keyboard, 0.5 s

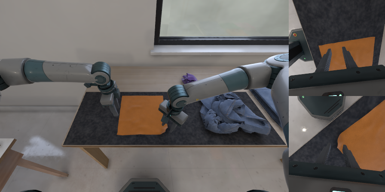R 129 607 304, -1 100 1, -70 -1 71, 44. L -154 552 373, 5 100 1, -1 -1 100, 40. Base. Head 0 49. Camera 660, 0 75 66, 100 0 0

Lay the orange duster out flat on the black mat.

R> d1 r1 L> w1
